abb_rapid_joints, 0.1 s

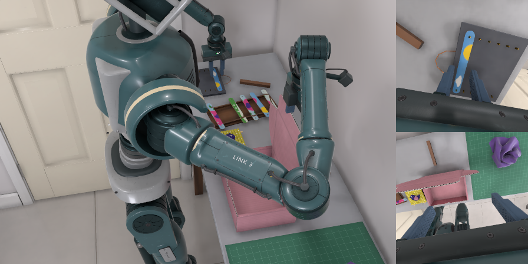R joints 83 51 -58 122 -79 115 -108, 362 -207 386, 0 0 -100, 0 -100 0, 110. L joints 77 79 -118 93 84 -49 -77, 344 486 47, 0 0 -100, -100 6 0, 30. Torso joints 504. Base. Camera -36 -935 1141, 15 71 -69, 97 -23 -3
T_ROB_R: MoveAbsJ [83.1,50.6,-57.9,121.5,-79.2,115.0,-107.9], vmax, fine, tool0;
T_ROB_R: g_MoveTo 110.0;
T_ROB_L: MoveAbsJ [76.8,79.1,-118.1,92.7,84.5,-49.2,-77.2], vmax, fine, tool0;
T_ROB_L: g_MoveTo 30.2;
Set_torso [503.8];
Set_base [0.0,0.0,0.0];

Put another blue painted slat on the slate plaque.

T_ROB_L: MoveAbsJ [77.8,79.2,-117.3,94.3,83.7,-51.1,-75.4], vmax, fine, tool0;
Set_base [0.0,-0.1,0.0];
